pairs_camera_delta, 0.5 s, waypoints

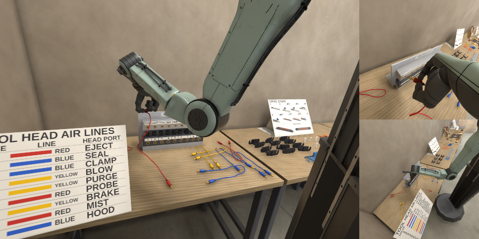R -168 -32 785, -29 85 45, 69 -14 71, 1, tips 22 41 128, 24 68 131, 8 54 76, -14 52 67. Base. Camera 491, 6 -94 -32

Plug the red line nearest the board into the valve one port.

position x=+11 y=+71 z=+12 rotation rx=-9.0 ry=+4.1 rz=+2.5 grip=-1 thumb thumb_x=+1 thumb_y=+4 thumb_z=-3 index index_x=+1 index_y=-5 index_z=-3 middle middle_x=+0 middle_y=+0 middle_z=+0 ring ring_x=+0 ring_y=+0 ring_z=+0 | base forward=+0 left=+0 turn_left=+0.0
